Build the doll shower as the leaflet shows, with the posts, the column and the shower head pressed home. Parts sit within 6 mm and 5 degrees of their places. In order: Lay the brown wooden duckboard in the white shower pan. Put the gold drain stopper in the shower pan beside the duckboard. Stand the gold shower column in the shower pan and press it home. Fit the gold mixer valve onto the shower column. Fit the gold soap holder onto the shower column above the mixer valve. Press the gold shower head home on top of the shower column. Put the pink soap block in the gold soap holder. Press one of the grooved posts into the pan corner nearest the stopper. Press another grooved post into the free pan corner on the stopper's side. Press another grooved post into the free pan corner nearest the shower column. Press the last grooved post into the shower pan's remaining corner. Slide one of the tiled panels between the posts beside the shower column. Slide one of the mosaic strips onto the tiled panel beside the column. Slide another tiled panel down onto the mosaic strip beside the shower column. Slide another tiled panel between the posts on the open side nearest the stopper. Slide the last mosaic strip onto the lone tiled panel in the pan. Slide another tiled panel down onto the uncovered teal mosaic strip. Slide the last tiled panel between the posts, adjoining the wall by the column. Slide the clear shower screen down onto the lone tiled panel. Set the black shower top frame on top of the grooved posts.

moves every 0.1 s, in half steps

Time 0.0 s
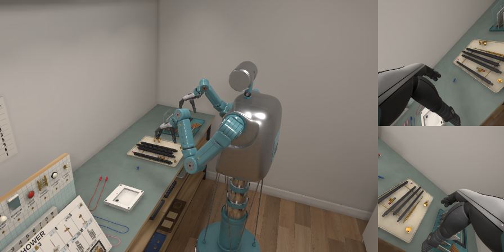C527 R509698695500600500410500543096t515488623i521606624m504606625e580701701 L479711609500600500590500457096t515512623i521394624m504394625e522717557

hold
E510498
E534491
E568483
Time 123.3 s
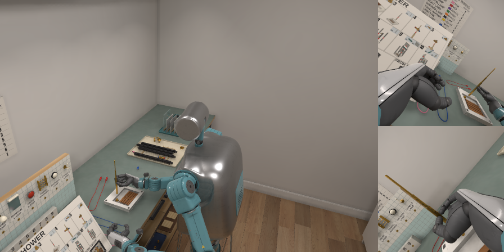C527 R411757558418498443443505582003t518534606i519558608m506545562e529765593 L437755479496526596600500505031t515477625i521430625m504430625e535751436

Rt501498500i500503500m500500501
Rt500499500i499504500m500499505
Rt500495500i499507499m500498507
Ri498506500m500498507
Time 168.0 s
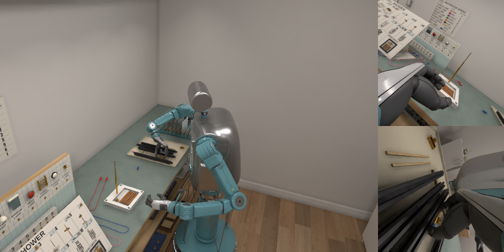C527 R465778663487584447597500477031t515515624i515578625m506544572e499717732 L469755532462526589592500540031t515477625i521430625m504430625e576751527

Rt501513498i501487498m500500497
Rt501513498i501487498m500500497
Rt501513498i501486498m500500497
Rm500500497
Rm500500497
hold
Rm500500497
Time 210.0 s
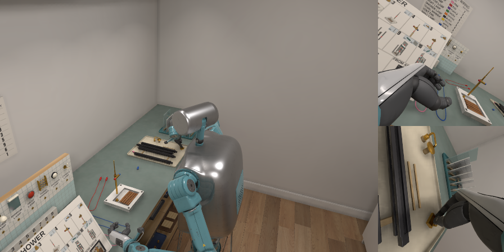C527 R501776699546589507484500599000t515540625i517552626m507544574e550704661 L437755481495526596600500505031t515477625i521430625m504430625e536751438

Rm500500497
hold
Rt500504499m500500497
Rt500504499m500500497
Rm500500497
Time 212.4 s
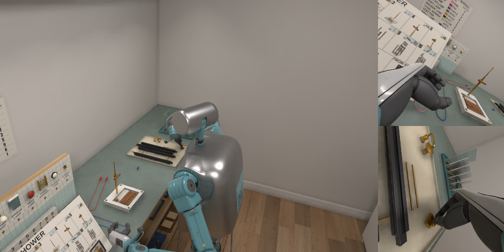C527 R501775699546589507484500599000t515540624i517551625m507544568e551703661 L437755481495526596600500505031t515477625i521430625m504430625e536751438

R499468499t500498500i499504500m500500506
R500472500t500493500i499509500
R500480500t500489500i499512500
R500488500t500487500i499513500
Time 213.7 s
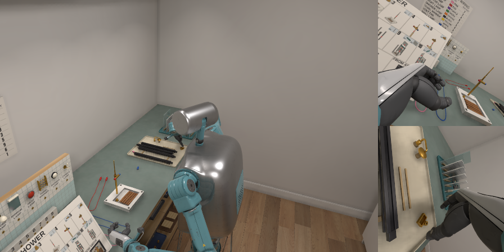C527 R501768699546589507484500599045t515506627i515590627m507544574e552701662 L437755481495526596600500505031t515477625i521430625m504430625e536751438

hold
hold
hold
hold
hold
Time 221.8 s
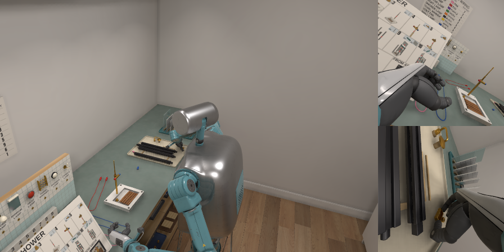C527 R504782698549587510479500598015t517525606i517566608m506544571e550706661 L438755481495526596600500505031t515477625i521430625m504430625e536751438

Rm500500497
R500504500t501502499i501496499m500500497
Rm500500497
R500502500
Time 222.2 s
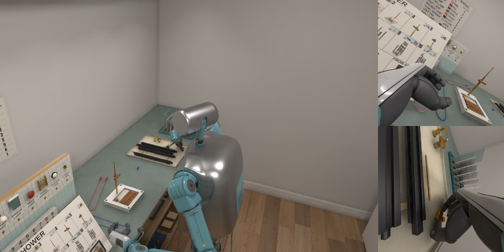C527 R504782698549587510479500598014t517525606i517566608m506544567e550706661 L438755481495526596600500505031t515477625i521430625m504430625e536751438

Rt500502499m500501498
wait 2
R500498500
R500494500
R500488500
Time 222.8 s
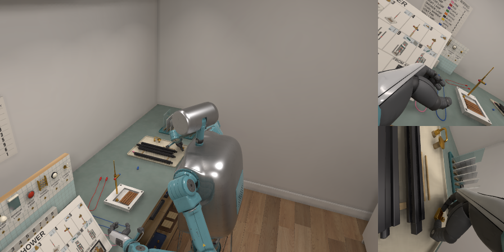C527 R504781698549587510479501598015t517526607i518566608m506545565e551706661 L437755481495526596600500505031t515477625i521430625m504430625e536751438

R500484500t500500499i500497499m500499501
R499484501m500499502
R499484501
R500490500m500500502
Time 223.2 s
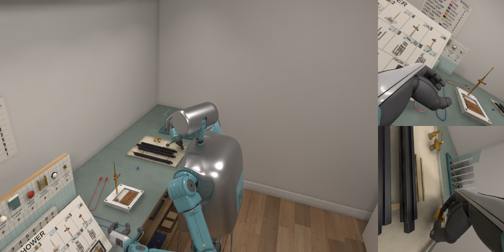C527 R504778698549587510479500598015t517525606i517566608m506544567e552704661 L437755481495526596600500505031t515477625i521430625m504430625e536751438

hold
hold
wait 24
R500492500
R500484500
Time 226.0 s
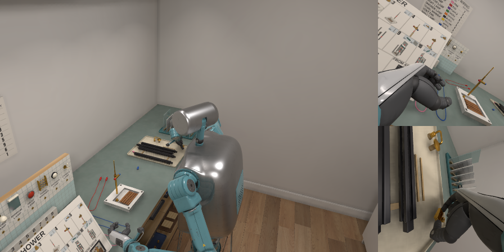C527 R504777698549587510479500598015t517525606i517566608m506544568e552704661 L437755481495526596600500505031t515477625i521430625m504430625e536751438

R500474500
R500464500
R496456496
R488452489500498500500
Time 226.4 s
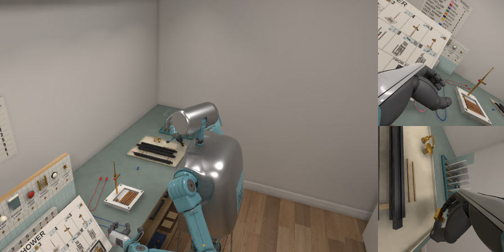C527 R503770697549587510479500598015t517525606i517566608m506544568e554701661 L438755481495526596600500505031t515477625i521430625m504430625e536751438

R474456478500492500500
R460464469500488500500
R446474456500486497500
R437480447500484497500
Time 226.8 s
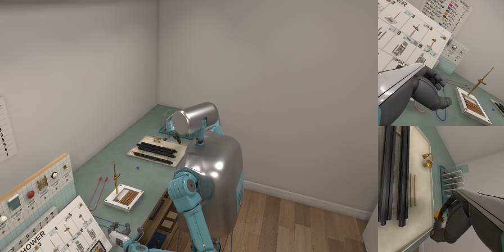C527 R496762691548586514472500596015t517525606i517566608m506544568e551702662 L438755481495526596600500505031t515477625i521430625m504430625e536751438

R431484442500480500500
R431484442500480500500
R431484442500480500500e446514497
R428484442500482500500
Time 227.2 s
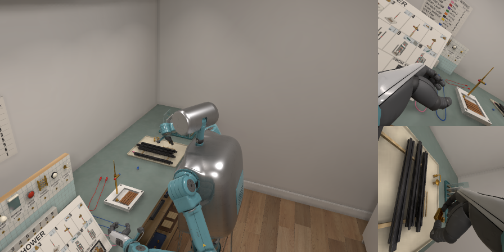C527 R481759679546586521458500591015t517525606i517566608m506544568e540705661 L438755481495526596600500505031t515477625i521430625m504430625e536751438

R428484439500482500500
R428484439500480500500
R430484441500480500500
R432484441499480501500
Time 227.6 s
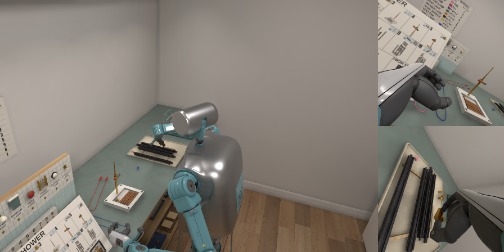C527 R465755666542586527445500584015t517525606i517566608m506544568e527709658 L438755481495526596600500505031t515477625i521430625m504430625e536751438

R440484442499478501500
R447480446500476500500e455496483
R457480447500474500500
R467480445500472500500
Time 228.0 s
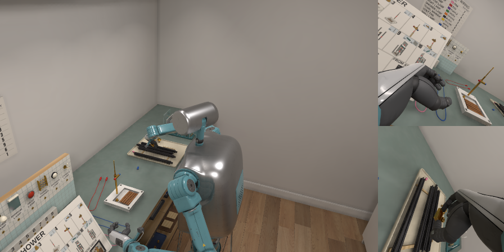C527 R454751655537586534432500573015t517525606i517566608m506544568e517709655 L437755481495526596600500505031t515477625i521430625m504430625e536750438

R474480446500468500500
R477478449500468500500
R478478447499468501500
R481478447499468501500
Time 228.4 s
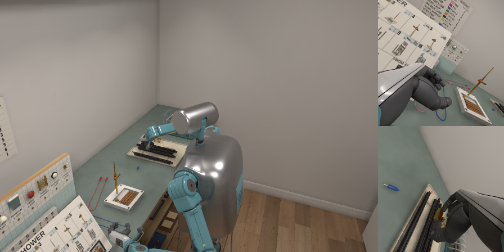C527 R449747645529586541418500558015t517525606i517566608m506544568e514708654 L437755481495526596600500505031t515477625i521430625m504430625e536751438

R481478447500468500500e486488498
R479478448500468500500
R479478448500468500500
R479478448500468500500
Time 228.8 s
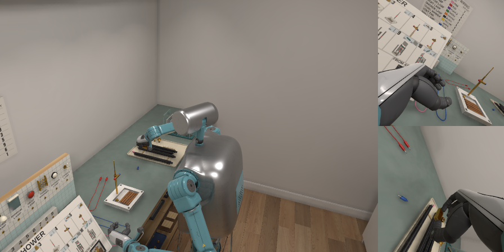C527 R444742634518587547407500536015t517525606i517566608m506544568e510706652 L437755481495526596600500505031t515477625i521430625m504430625e536751438

R479480448499468499500
R479480448499466499500
R481478450500466500500
R481478450499468501500
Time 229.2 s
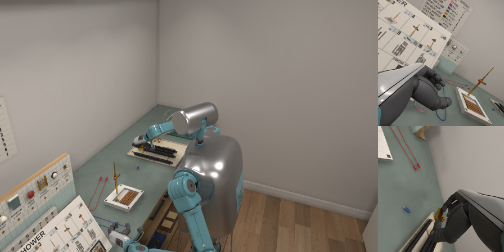C527 R438737622505586550400500509015t517525606i517566608m506544568e507705651 L437755481495526596600500505031t515477625i521430625m504430625e536751438

R481478450499468501500e486486492
R484476450500468500500
R487476450500468500500
R488476451500468500500
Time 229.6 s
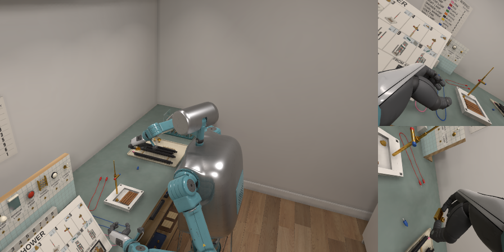C527 R435732611493586550401500486015t517525606i517566608m506544568e504702649 L438755481495526596600500505031t515477625i521430625m504430625e536751438

R489474449500468500500
R489474449500468500500
R489474449499468499500
R489474452497466500500
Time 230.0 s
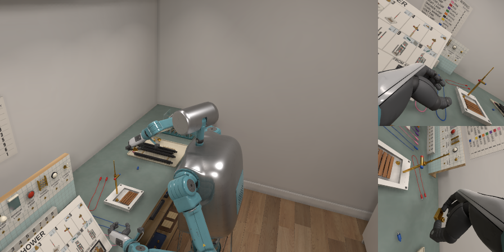C527 R432727601483586547406500466015t517525606i517566608m506544568e500700647 L437755481495526596600500505031t515477625i521430625m504430625e536751438

R489474452499466501500
R491474451500468500500
R489474449500468500500e481482488
R488474451500468500500
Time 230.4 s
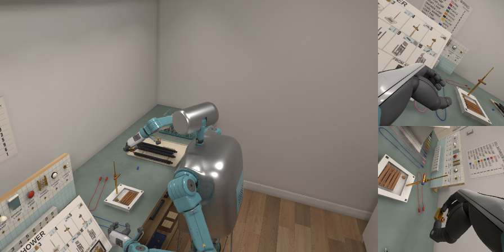C527 R430722590472587542417500444015t517525606i517566608m506544568e497697645 L438755481495526596600500505031t515477625i521430625m504430625e536751438

R488474454500468500500
R488474454500468500500
R485478451499468499500
R484480450499468499500
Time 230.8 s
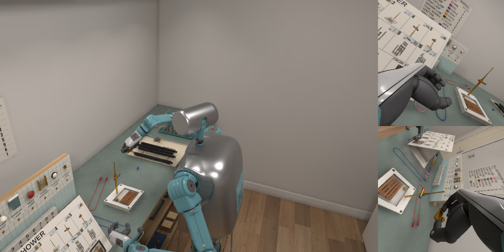C527 R426716578462587533435501424015t517525606i517566608m506544568e493695641 L438755481495526596600500505031t515477625i521430625m504430625e536751438

R478486447499470501500
R472492447499472501500
R468496446499474499500
R465498446499476499500
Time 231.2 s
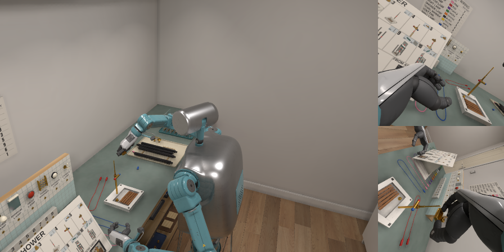C527 R420714567457587524453500412015t517525606i517566608m506544568e486694635 L438755481495526596600500505031t515477625i521430625m504430625e536751438

R467502450499478499500
R473506459500480500500t499502500i501497499
R479508470500486500500i501496498
R487508482500492500500t499503499i501495498m500500499
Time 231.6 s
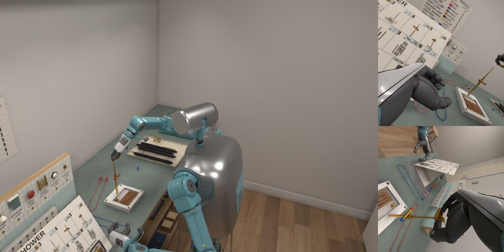C527 R414715558455587517465500406015t517525607i518566608m506544568e481695627 L437755481495526596600500505031t515477625i521430625m504430625e536751438

R493506490t499502499i500496499
R498504496499498501500
R500502500m500500501
hold
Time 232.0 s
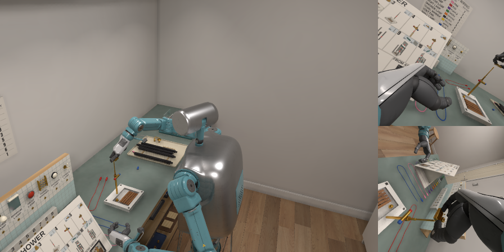C527 R413716556454587516467500405014t516525607i517566608m506544567e481696626 L438755481495526596600500505031t515477625i521430625m504430625e536751438

hold
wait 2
E508497
E532489
E565478
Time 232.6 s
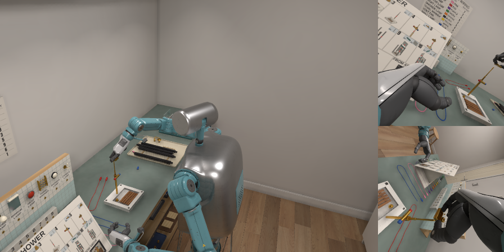C527 R413716556454587516467500405014t516526607i517566608m506544568e481696627 L437755481495526596600500505031t515477625i521430625m504430625e536751438

E593469
E607464
E602466
E579474
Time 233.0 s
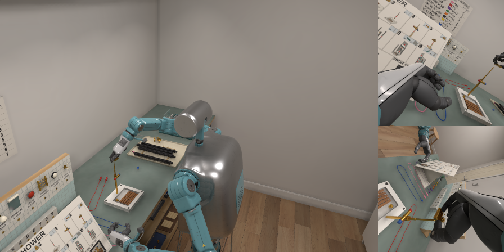C527 R413716556454587516467500406014t516526607i517566608m506544568e481696627 L437755481495526596600500505031t515477625i521430625m504430625e536751438

hold
hold
hold
hold
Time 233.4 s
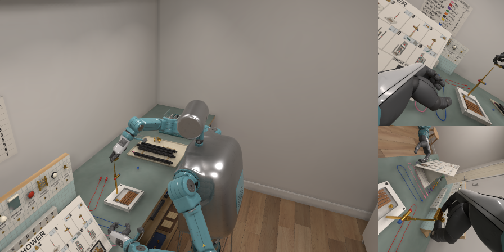C527 R413716556454587516467500406014t516526607i517566608m506544568e481696627 L437755481495526596600500505031t515477625i521430625m504430625e536751438

hold
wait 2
R500504502502502498500
R500506502503504495500
R500508502503504493500
